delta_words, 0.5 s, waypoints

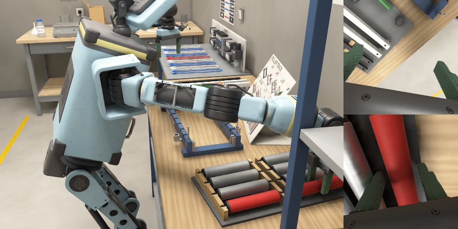R 434 636 884, 0 100 0, 30 0 -95, 52. L -24 418 1695, 0 100 0, -78 0 -62, 110. Base. Camera 682, -1 41 91, 100 2 0

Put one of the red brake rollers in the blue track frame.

R down 5 tipaway 0 close 26 L right 0 B500500500
